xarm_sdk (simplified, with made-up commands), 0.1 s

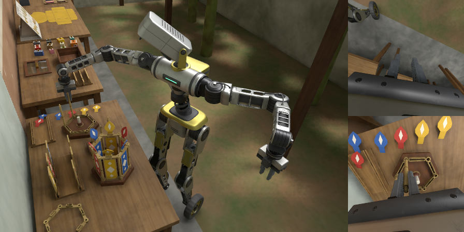R 353 -630 185, 0 0 -100, -89 45 0, 11. L 219 612 342, 0 0 -100, 26 97 0, 27. Base. Camera 1058 740 1233, -62 -46 -63, -63 77 5
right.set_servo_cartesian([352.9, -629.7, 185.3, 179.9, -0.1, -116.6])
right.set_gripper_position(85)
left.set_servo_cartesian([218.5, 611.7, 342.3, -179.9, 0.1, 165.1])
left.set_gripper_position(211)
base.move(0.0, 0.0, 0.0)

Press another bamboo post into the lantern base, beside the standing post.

right.set_servo_cartesian([352.6, -629.7, 184.8, 179.9, -0.1, -116.6])
right.set_gripper_position(0)
